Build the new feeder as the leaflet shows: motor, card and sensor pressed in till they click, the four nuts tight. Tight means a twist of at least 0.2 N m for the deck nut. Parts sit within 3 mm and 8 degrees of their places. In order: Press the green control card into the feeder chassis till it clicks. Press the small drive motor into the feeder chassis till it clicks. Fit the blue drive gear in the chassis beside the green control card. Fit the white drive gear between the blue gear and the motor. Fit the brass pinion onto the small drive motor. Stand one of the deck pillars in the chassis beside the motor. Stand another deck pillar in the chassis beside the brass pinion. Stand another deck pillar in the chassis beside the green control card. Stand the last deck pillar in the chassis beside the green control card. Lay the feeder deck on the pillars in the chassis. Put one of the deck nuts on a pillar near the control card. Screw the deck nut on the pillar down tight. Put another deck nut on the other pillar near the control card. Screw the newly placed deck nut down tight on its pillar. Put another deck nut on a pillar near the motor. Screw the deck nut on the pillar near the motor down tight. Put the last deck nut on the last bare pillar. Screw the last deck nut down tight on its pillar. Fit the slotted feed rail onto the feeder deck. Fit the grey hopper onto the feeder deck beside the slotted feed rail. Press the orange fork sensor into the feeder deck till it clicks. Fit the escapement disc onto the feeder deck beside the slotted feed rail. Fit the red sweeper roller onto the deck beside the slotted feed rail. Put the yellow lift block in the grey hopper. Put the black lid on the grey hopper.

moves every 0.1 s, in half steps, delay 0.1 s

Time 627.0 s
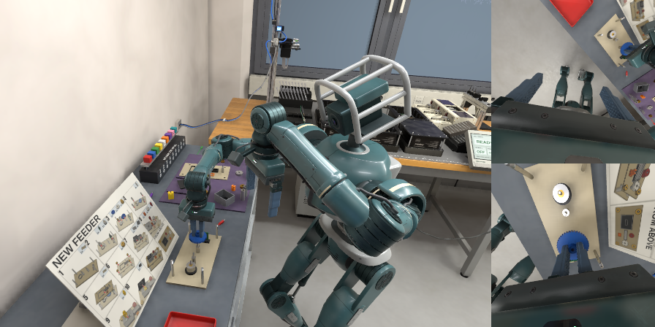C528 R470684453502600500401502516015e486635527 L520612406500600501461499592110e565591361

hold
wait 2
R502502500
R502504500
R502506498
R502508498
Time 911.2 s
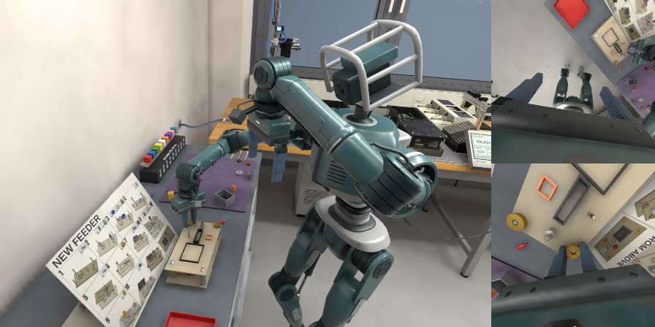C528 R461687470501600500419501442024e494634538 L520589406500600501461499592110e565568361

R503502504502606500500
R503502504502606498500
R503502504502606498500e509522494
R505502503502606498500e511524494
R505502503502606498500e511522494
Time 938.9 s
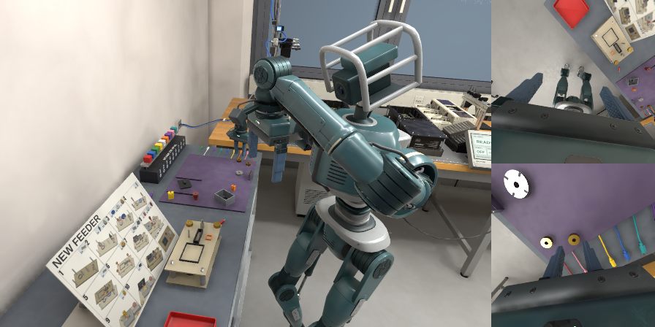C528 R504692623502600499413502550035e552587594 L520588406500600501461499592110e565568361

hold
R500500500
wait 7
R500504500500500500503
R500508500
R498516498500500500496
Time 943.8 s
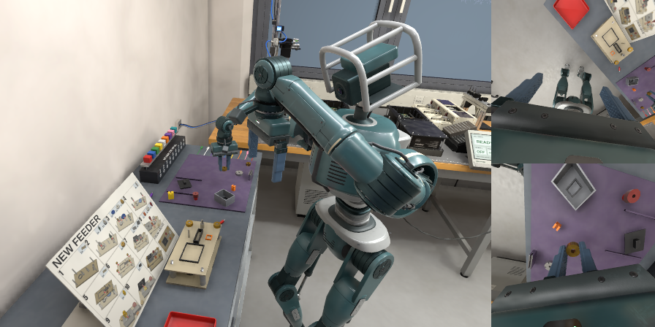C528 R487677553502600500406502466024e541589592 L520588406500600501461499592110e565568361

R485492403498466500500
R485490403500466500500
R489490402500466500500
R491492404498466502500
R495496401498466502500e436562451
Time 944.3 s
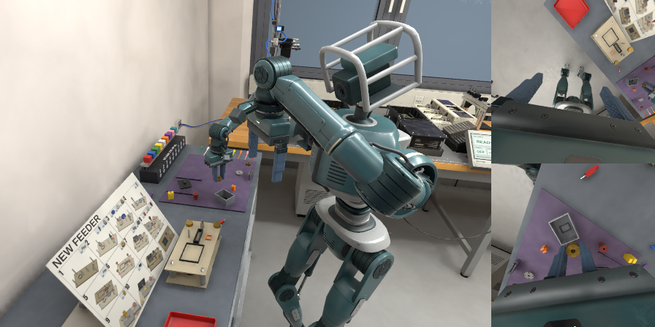C528 R483675527502600501422502438024e525605587 L520588406500600501461499592110e565568361

R495498399500466500500e431558440
R497498401500466500500
R499498400500466500500
R499500402500466500500
R499500400498466500500
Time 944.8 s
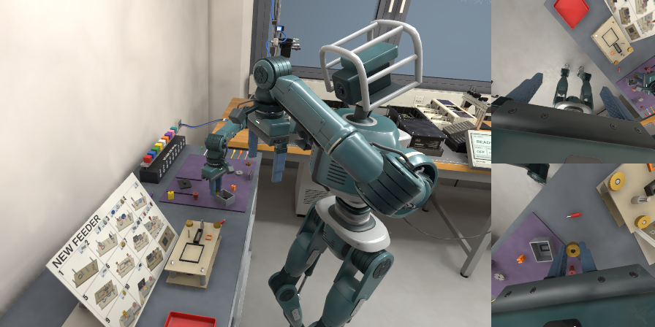C528 R482674501501600501445502416024e508621571 L520588406500600501461499592110e565568361

R499500400498466500500
R501498402498466500500
R501498402500466500500
R499500400500466502500
R499500400498468500500
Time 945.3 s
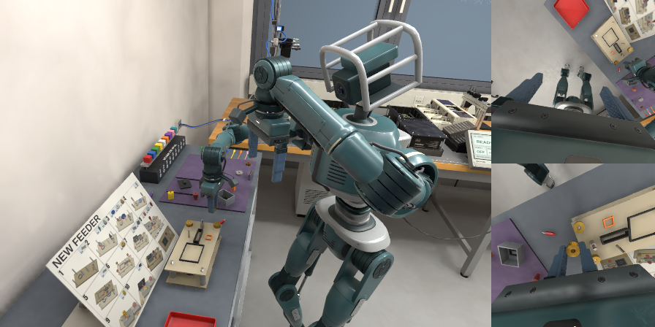C528 R482674474501600501475501403024e496629547 L520588406500600501461499592110e565568361

R499500398498468500500
R497500401498470500500
R495502399498470500500
R493502400498470502500
R491502404500472502500
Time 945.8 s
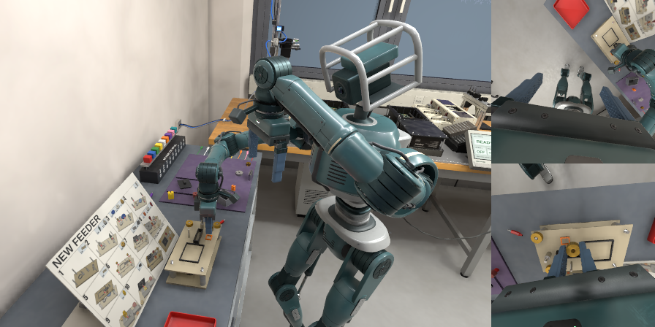C528 R481674447501600501504501400024e490630521 L520588406500600501461499592110e565568361

R493502410500474500500
R493504420498478500500
R493506434498482500500
R496506450498486502500
R497510466498492502500
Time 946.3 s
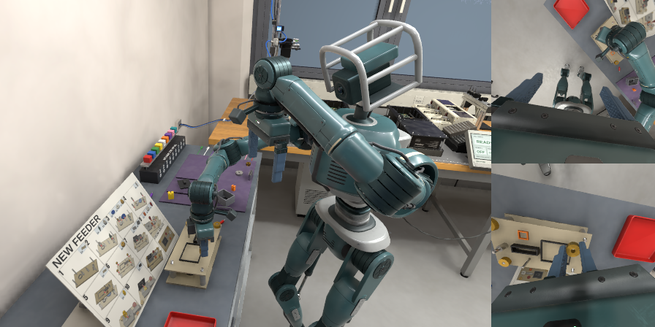C528 R479675425501600502527501404024e492626497 L520588406500600501461499592110e565568361

R498512480498496500500
R498512490
R501508496
hold
R500500500
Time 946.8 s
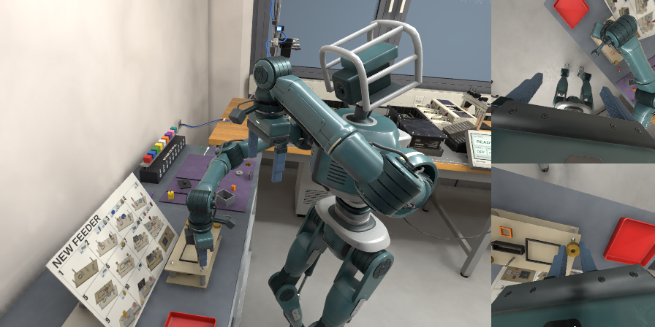C528 R479678419500600500531500405024e494626492 L520588406500600501461499592110e565568361

hold
hold
R500500500
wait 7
R500504500
R500508500
R500512500
R500512500
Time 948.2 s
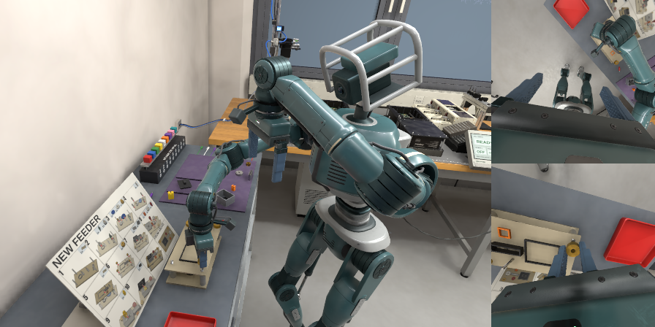C528 R479679419500600500531500405024e494627492 L520588406500600501461499592110e565568361

R500510500
R500510500
R500512500
R500512500
R500508500
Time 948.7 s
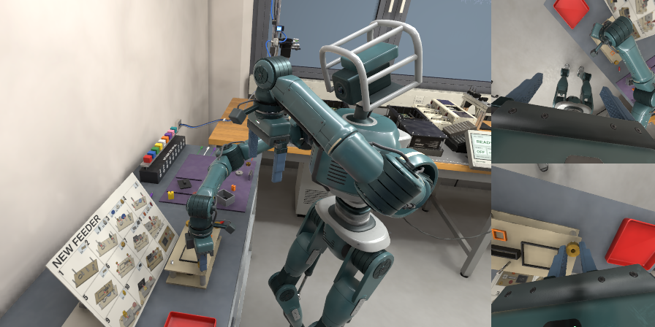C528 R479683419500600500530500405024e495628492 L520588406500600501461499592110e565568361

R500506500
R500506500
R500506500
R500506500
R500506500
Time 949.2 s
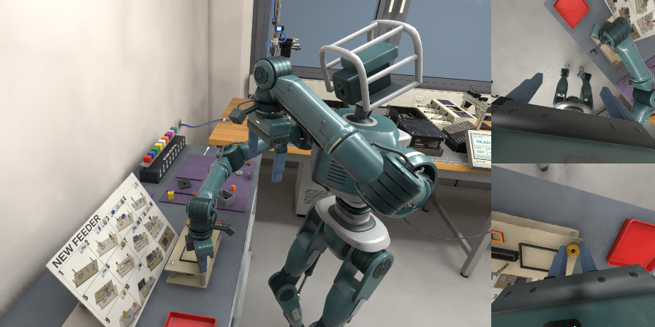C528 R479684419500600500531500405024e495629492 L520588406500600501461499592110e565568361

R500506500
R500508500
R500508500
R500508500
R500500500
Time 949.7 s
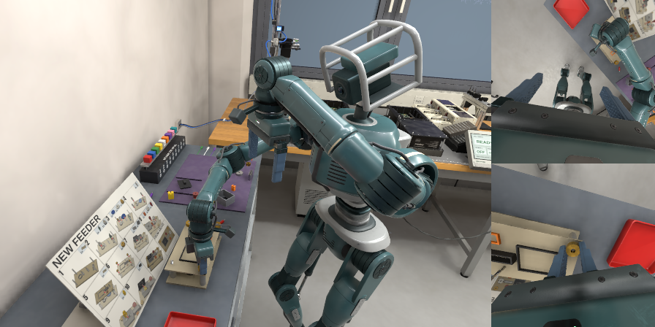C528 R479686419500600501531500405024e495629492 L520588406500600501461499592110e565568361

hold
hold
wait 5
R500502500
R500504500502528500500
R500504500502566500500
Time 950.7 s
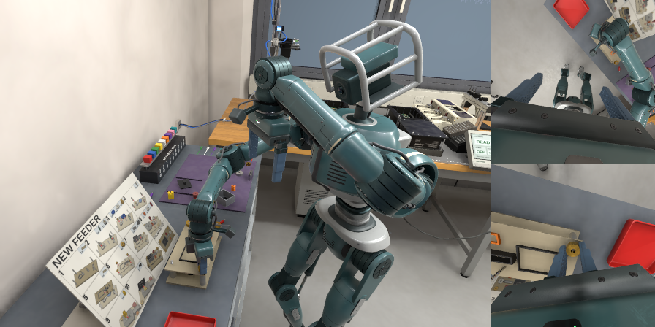C528 R479686419500600501528501404024e495629492 L520588406500600501461499592110e565568361

R500504500500590500500
R500504500500596500500
R500504500500598500500
R500504500500598500500
R500502500500596498500
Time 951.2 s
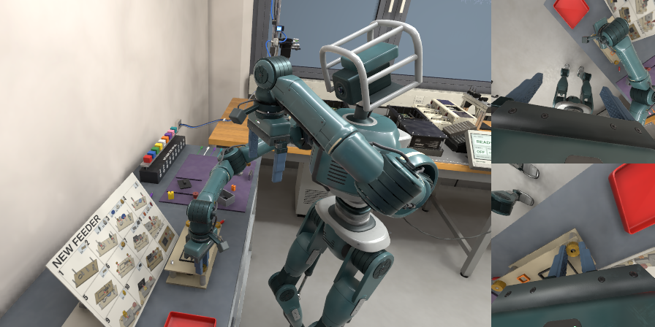C528 R479686418501600501456501410023e496631491 L520588406500600501461499592110e565568361

R500502500500596498500
R500504500502598500500
R500502500502598500500
R500502500502596498500
R500504500502596498500
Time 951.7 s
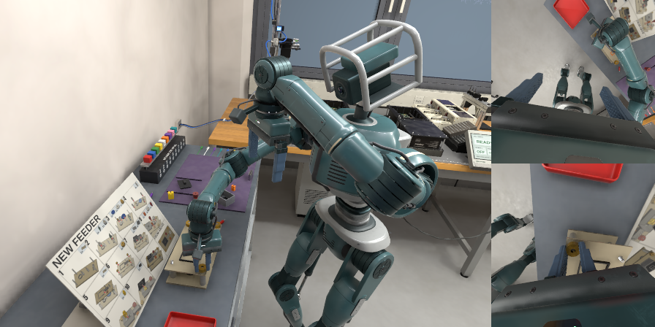C528 R478686418502600500401502486023e498634491 L520588406500600501461499592110e565568361

R500504500500596500500
R500502500500596500500
R500502500502596498500
R500502500502596498500
R500504500500594500500
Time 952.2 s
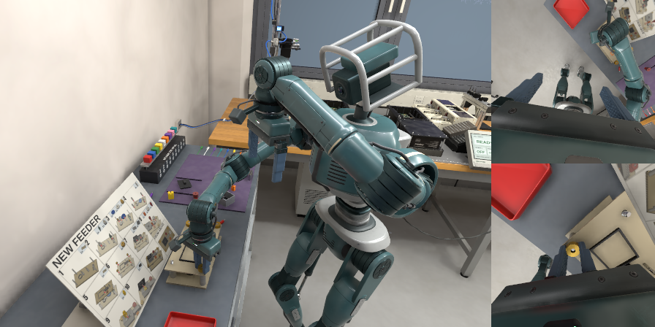C528 R478686418502600499427502569023e500637490 L520588406500600501461499592110e565568361

R500504500500586500500
R500504500502552498500
hold
R500504500500502500500
hold
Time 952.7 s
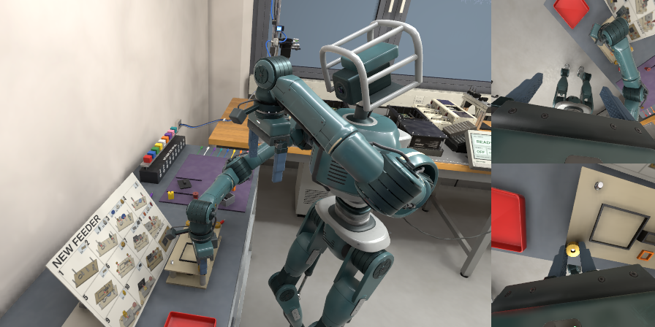C528 R477686418501600498470502595023e501639489 L520588406500600501461499592110e565568361

hold
R500500500500500500500
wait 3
R500500500500500500514
R500500500500500500508
hold
hold
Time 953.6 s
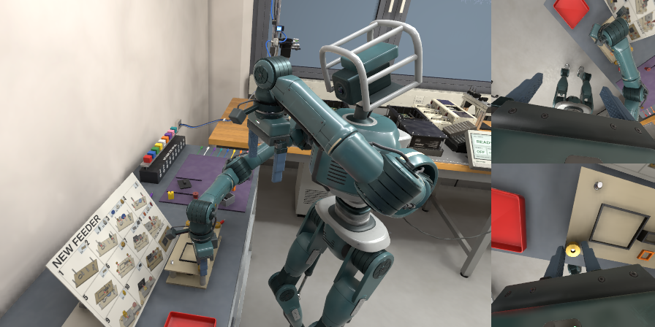C528 R477686418501600498470502595031e501639490 L520588406500600501461499592110e565568361

R500500500500494500500
R500502500500460500500
R500502500500420500500
R498500500498400500500
R498498500498396500500
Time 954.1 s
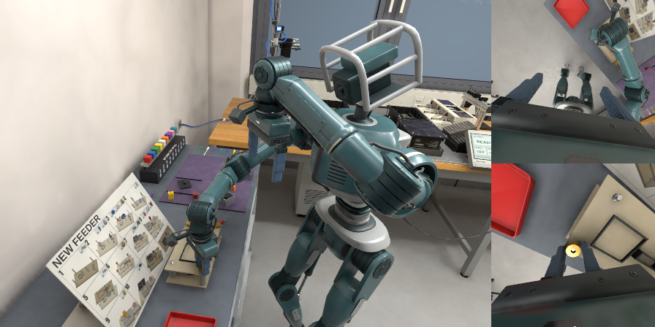C528 R478687418502600499435502576031e500638490 L520588406500600501461499592110e565568361

R500498500500396500500
R500498500500394500500
R500500500498396500500e494492503
R500500500498394500500
R500500502500394500500
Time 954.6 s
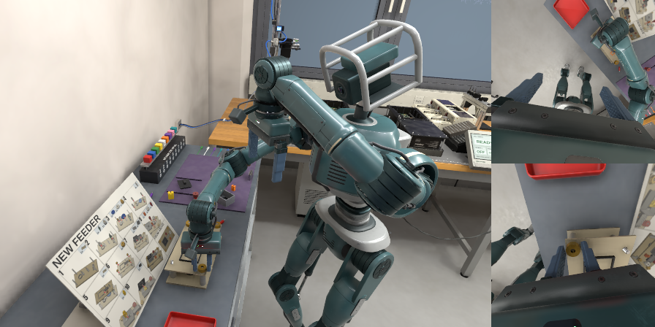C528 R478686418502600500401502489031e498633491 L520588406500600501461499592110e565568361

R500498500500394500500
R500498500498396500500
R500500500498396500500
R500498500500394500500
R500498500500396500500e498492498
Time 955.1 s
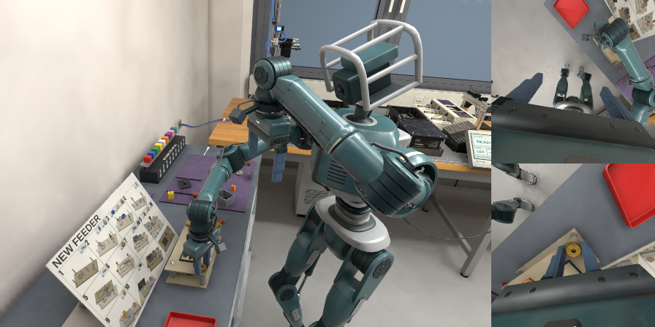C528 R479686418501600501455501411031e495630492 L520588406500600501461499592110e565568361

R500498498500396500500
R500500500500400500500
R500500500500432500500
hold
R500500500500496500500
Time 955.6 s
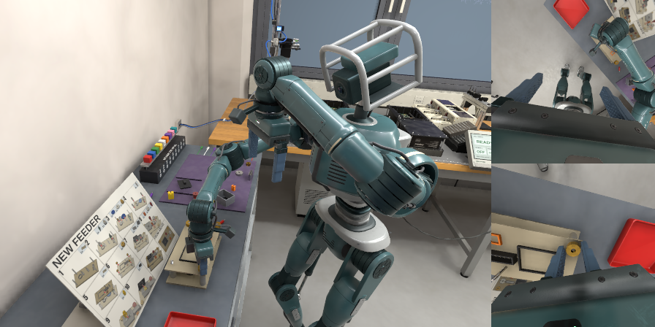C528 R479686419500600501531501405031e495627492 L520588406500600501461499592110e565568361

R500500500500500500487
hold
hold
hold
R500500500500506500500
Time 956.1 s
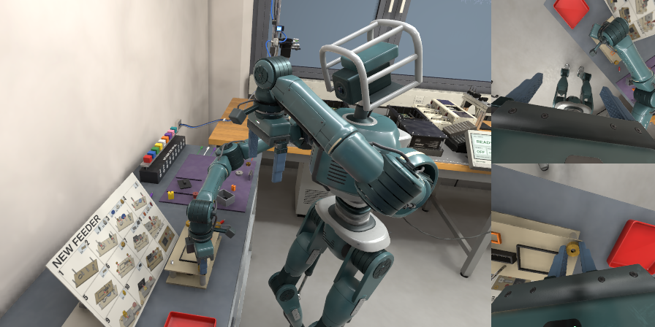C528 R479686419500600501531501405023e495627492 L520588406500600501461499592110e565568361

R500500500500540500500
R500500500500580500500
R500500500500600500500
R500500500500606500500
R500500500500606500500e506518499
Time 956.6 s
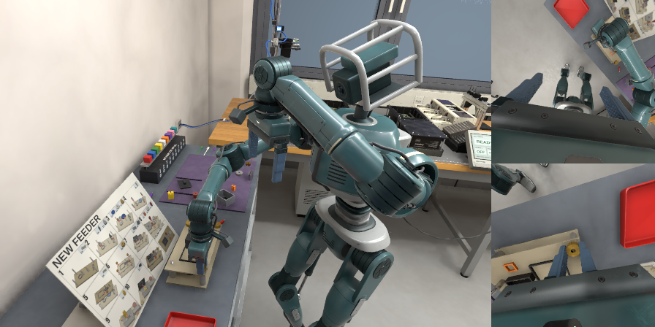C528 R479686419501600501473501404023e495628492 L520588406500600501461499592110e565568361

R500500500500606500500e508520498
R500500500500604498500
R500500500502604498500
R500500500502604500500
R500500500502606500500
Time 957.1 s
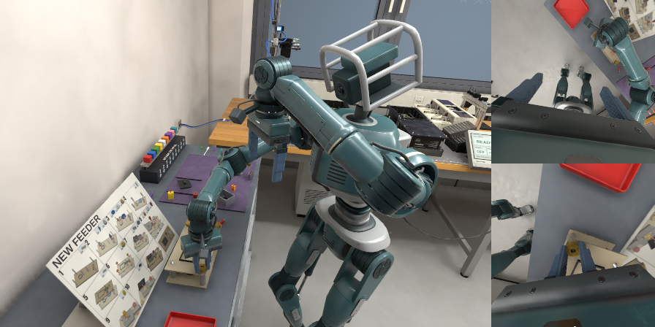C528 R479686418502600500405502468023e497632491 L520588406500600501461499592110e565568361

R500500502500606500500
R500500502500606500500e510520498
R500500502502606498500
R500500502502606498500
R502500502502606500500
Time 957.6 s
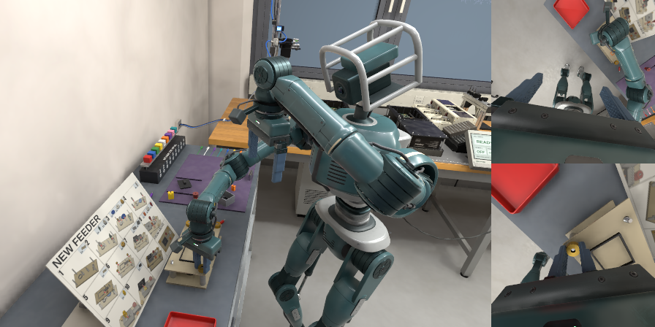C528 R478686418502600499421502562023e499636491 L520588406500600501461499592110e565568361

R502500502502602500515
R502500502500564500508
R500498500500524500500
hold
R500500498500494500500
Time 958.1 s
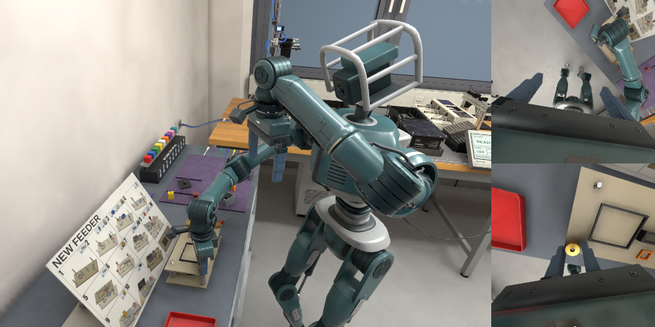C528 R477686418501600498470502595031e501639490 L520588406500600501461499592110e565568361

R500500500500460500500
R500500500500420500500e494492501
R500500500500400500500e493490503
R500502500500396500500e491488504
R500500500498396500500e491484504
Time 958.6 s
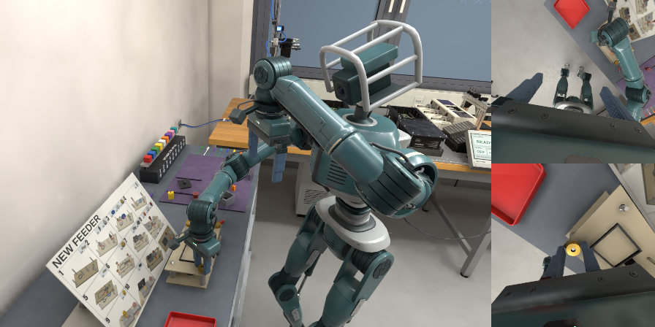C528 R478686418502600499421502562031e499637490 L520589406500600501461499592110e565568361

R500500500498396500500e493484503
R500500500500394500500e493484503
R500500500500394500500e490486502
R500498500498394500500e491488504
R500498500498396500500
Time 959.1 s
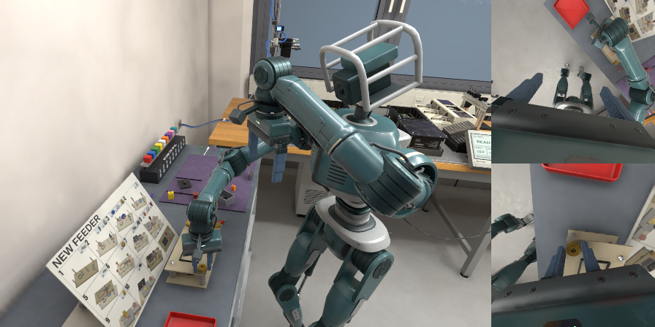C528 R479686418502600500405502469031e497633491 L520589406500600501460499592110e565568361

R500500500500396500500
R500502500500396500500
R500500500500394500500
R500500500500396500500
R500500500500394500500
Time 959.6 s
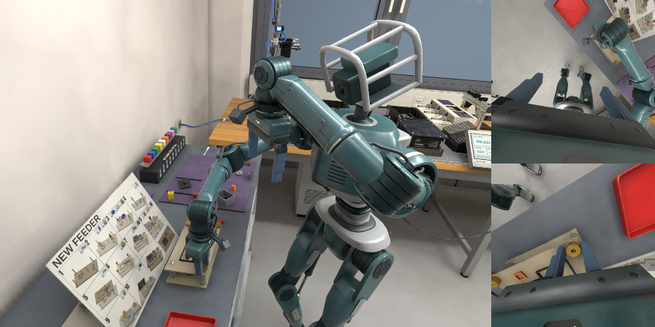C528 R479686419501600501473501404031e495629492 L520588406500600501461499592110e565568361

R500500500498400500500
R500500500500434500500
R500498500500474500500
hold
R500500500500500500487
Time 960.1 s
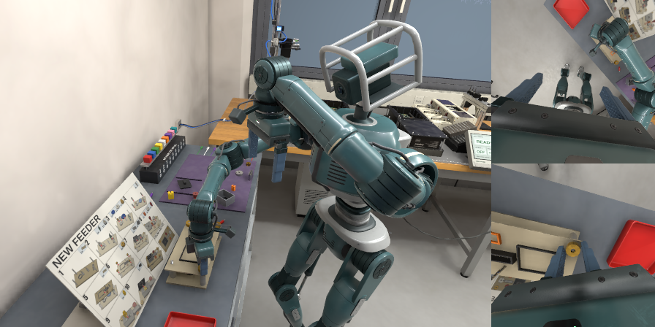C528 R479686419500600501531501405031e494626492 L520588406500600501461499592110e565568361

hold
hold
hold
R500500500500506500500
R500500500500540500500e504512499
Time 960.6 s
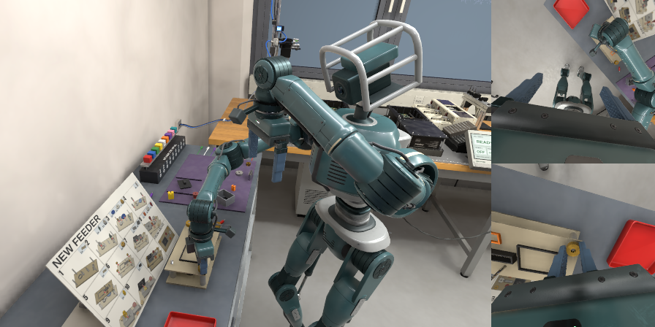C528 R479686419500600501531501405024e494626492 L520588406500600501461499592110e565568361

R500500500500580500500
R500500500500600498500
R498500500500604498500
R498500500502606500500
R498500500502606500500
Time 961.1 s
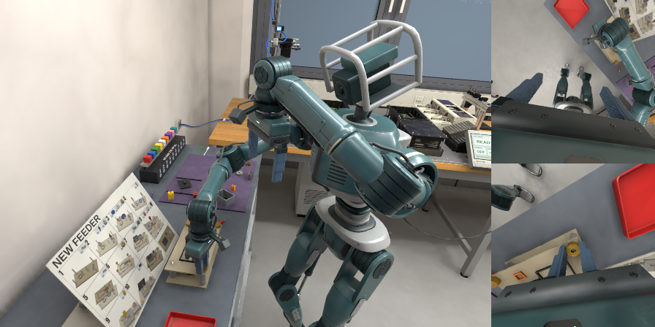C528 R479686418502600501455501411024e495629492 L520588406500600501461499592110e565568361

R500500500500604500500
R500500500500606500500e508518498
R500500502502606500500e510520498
R500500502502604500500e509516496
R500500502502606500500
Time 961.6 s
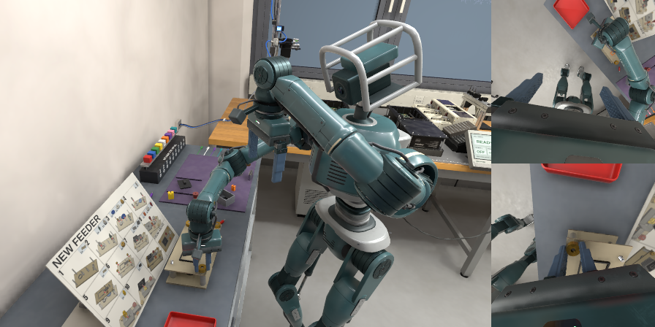C528 R478686418502600500401502488023e497633491 L520589406500600501461499592110e565568361

R500502500500606500500
R500502500500606500500
R500502500500604500500
R500502500502604500500
R500502500502600500500e513518493
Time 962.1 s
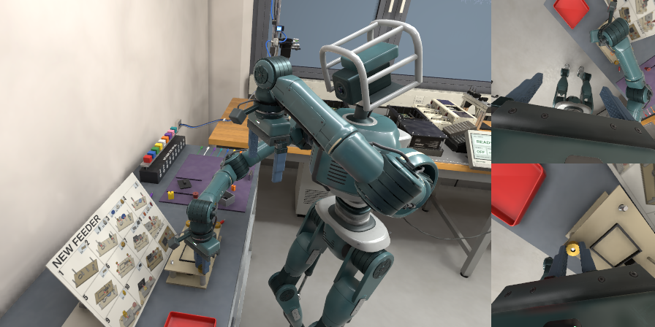C528 R478686418501600498435502576023e499636491 L520588406500600501461499592110e565568361

R500502500500566500500e511516496
hold
hold
hold
R500502500500500500515
R500502500500500500508
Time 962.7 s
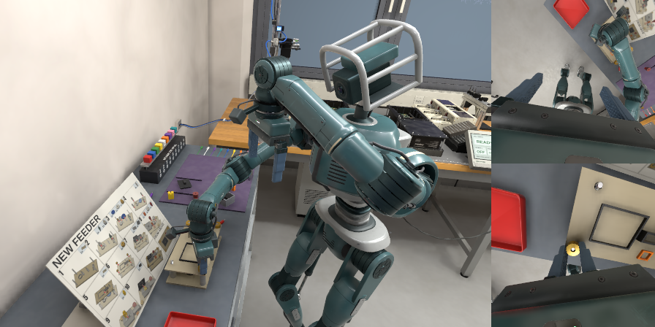C528 R477686418501600498469502595023e501639490 L520588406500600501461499592110e565568361

R500500500
hold
R500498500500480500500
R500500500500440500500
R500500500500408500500
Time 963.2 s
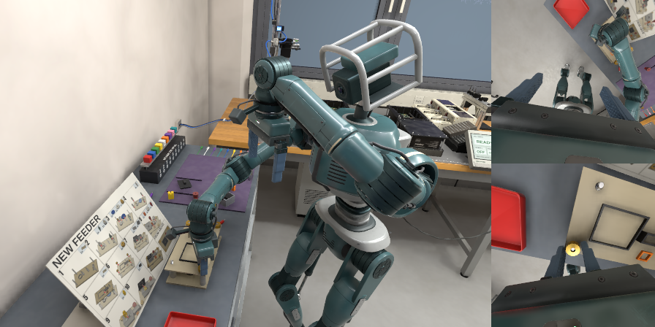C528 R477686418501600498464502593031e501639490 L520588406500600501461499592110e565568361

R500500500498396500500
R500500500498394500500
R500500500500394500500
R500500500500394500500e494490501
R500500500500396500500
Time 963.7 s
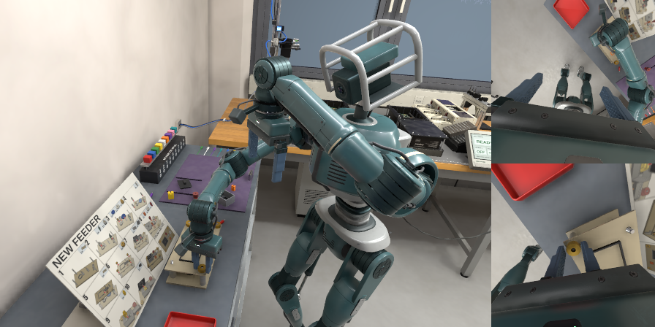C528 R478686418502600499404502527031e498634491 L520588406500600501461499592110e565568361

R500500500500394500500
R498500500500394500500
R498500500498396500500
R500500500498396498500
R502498500500396498500
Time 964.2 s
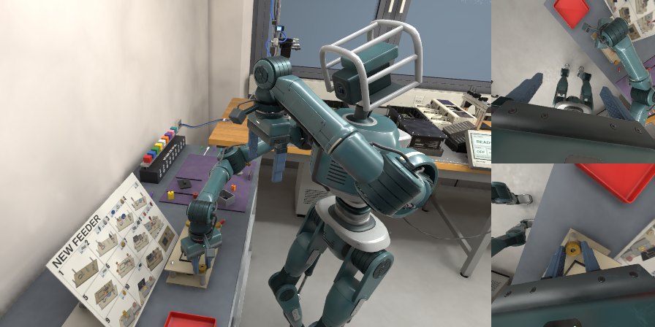C528 R479686418501600501424501435031e496630492 L520588406500600501461499592110e565568361

R500500500500394500500
R500500500498394500500e498494500
R500500500498394500500e498496500
R500500500500414500500
R500500500500454500500
